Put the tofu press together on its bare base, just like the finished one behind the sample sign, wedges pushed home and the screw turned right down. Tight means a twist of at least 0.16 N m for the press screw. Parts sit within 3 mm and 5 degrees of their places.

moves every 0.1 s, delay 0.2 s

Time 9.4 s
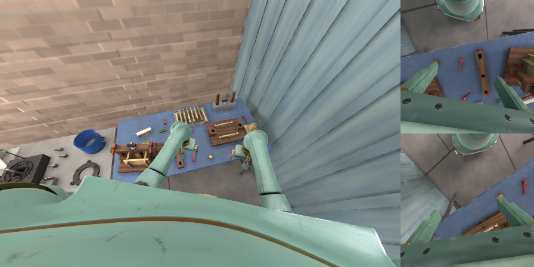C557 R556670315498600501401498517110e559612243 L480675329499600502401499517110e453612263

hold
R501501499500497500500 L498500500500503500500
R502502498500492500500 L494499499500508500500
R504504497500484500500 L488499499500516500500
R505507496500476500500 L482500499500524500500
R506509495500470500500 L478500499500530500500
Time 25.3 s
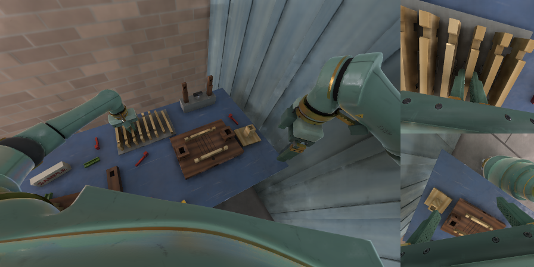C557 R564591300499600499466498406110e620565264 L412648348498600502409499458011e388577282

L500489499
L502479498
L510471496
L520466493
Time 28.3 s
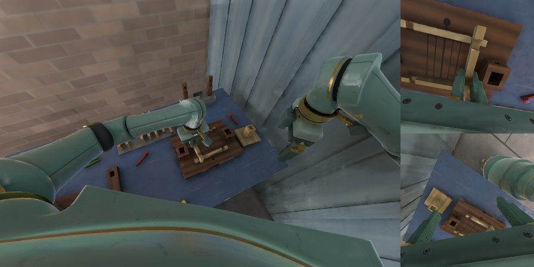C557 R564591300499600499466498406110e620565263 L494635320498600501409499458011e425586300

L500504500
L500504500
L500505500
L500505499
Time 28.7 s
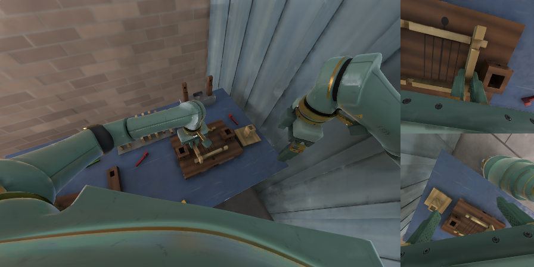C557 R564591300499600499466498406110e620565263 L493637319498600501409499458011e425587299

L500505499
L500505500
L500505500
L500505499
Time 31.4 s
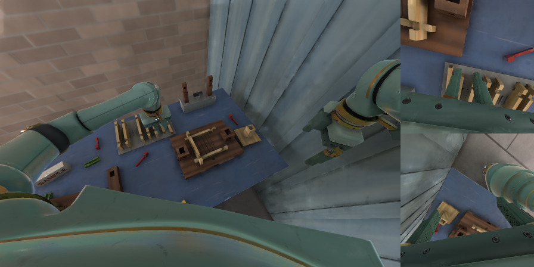C557 R583591297498600499466498406110e631558247 L453632337498600501409499458023e399577293

L447504523
L453504521
L461504516
L473507511
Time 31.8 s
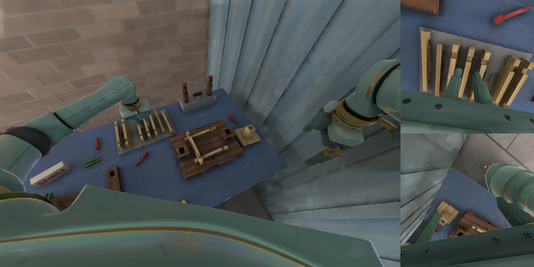C557 R583591297499600499466498406110e631558247 L430634348498600501409499458023e391574288

L486512505
L495510502
L499504500
L501500500
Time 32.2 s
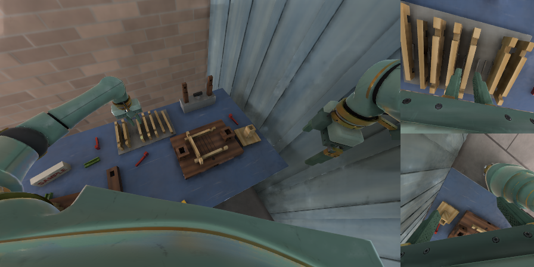C557 R583591297499600499466498406110e631558247 L420638352498600501409499458023e390574287

R500499499
hold
hold
L500509500
L500518500
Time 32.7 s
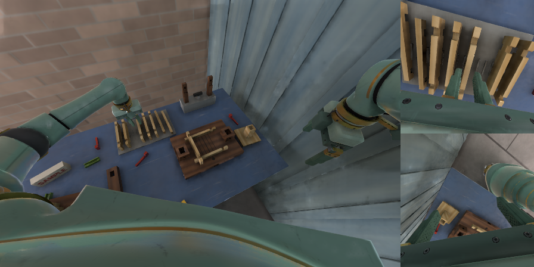C557 R583591297499600499466498406110e631557247 L420639352498600501409499458023e390574287

L500521500
L500519500
L500512499
L500505500500500500477
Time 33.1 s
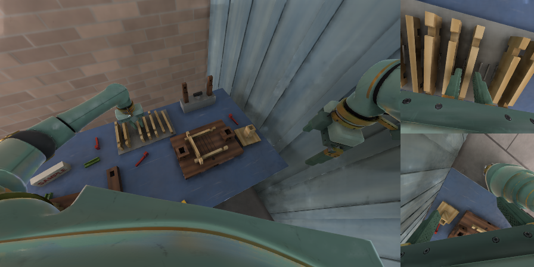C557 R583591297499600499466498406110e631557247 L420646352498600501409499458023e392577287

L500501500
hold
hold
L500498500
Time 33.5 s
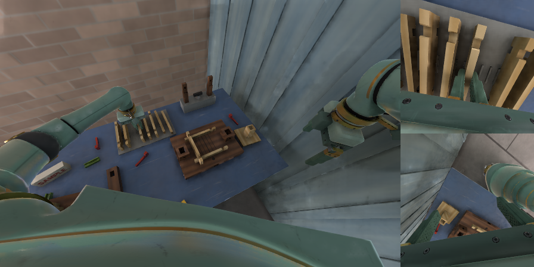C557 R583591297499600499466498406110e631557247 L420649352498600501409499458011e393578287

L500489500
L502479499
L510469497
L519463495
L533465493
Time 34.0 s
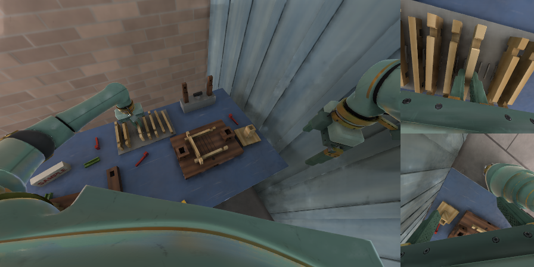C557 R583591297499600499466498406110e632557247 L421642352498600501409499458011e392577287

L545472491
L554482489
L559489487
L559494487e529509517
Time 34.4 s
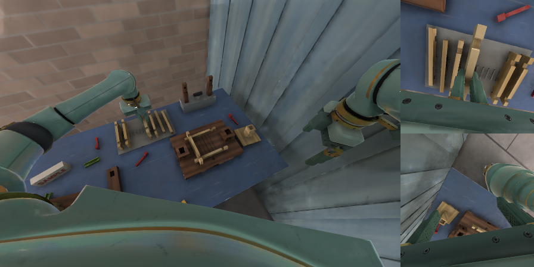C557 R583591297499600499466498406110e631558247 L436629349498600501409499458011e392573291

L559496487e533510516
L560498488
L559498489
L560498488
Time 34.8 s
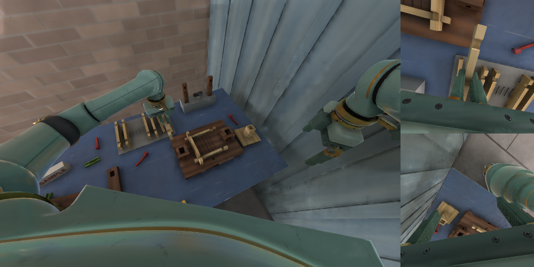C557 R583591297499600499466498406110e631558247 L463626343498600501409498458011e405576299

L560498488
L559497488e546504511
L558497488e547504507
L558498488e549501504
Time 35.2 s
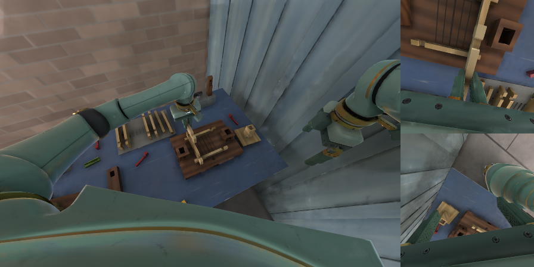C557 R583591297499600499466498406110e631558247 L489626338497600501409498458011e423577306

L554501488501501499500
L544508491
L531514494
L517518497
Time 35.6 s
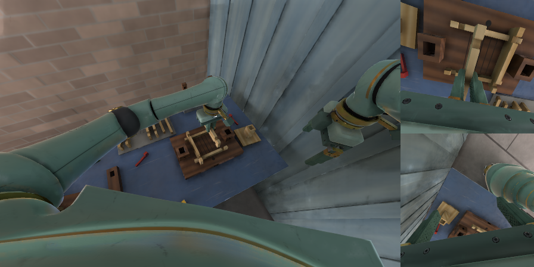C557 R583591297499600499466498406110e631558247 L516627333498600501409498459011e449578308

L506518499
L500511500
L499503500
hold
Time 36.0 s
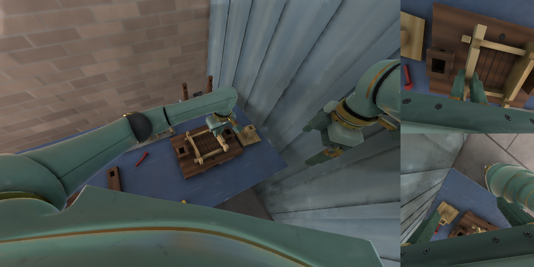C557 R583591297499600499466498406110e631558247 L521634332498600501409499459011e454580305

hold
L500501500
L500503500500499501500
L499505500
L499505500
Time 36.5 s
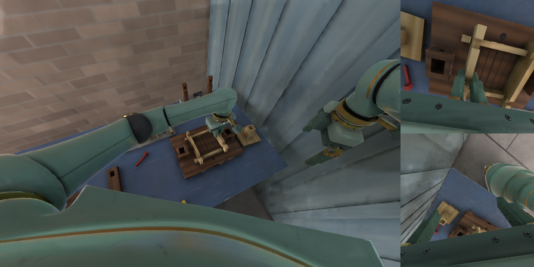C557 R583591297499600499466498406110e631558247 L521634332498600501409499459011e454581305

L500505500
L500505500
L500505500
L499505500
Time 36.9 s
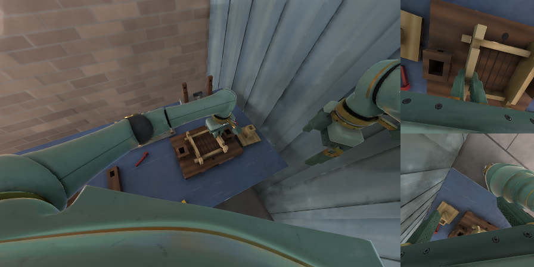C557 R583591297499600499466498406110e631558247 L521637332498600501409498458011e455581304

L499504500
L500504500
L500505500
L500505500
